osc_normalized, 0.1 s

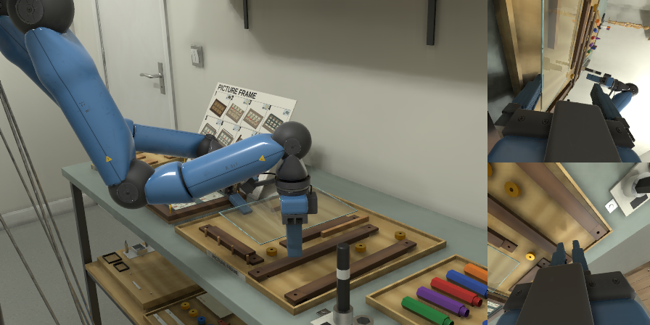R 435 -472 935, 0 0 -100, -57 -82 0, 17. L 553 -131 916, -1 -93 -36, -1 -36 93, 94. Base. Camera -209 -1311 1470, 51 80 -31, 83 -55 -5

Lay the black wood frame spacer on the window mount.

[0.000, 0.000, 0.000, 0.000, 0.000, 0.000, 0.64, 0.003, 0.003, 0.003, 0.000, 0.000, 0.000, -0.78, 0.000, 0.000, 0.000]
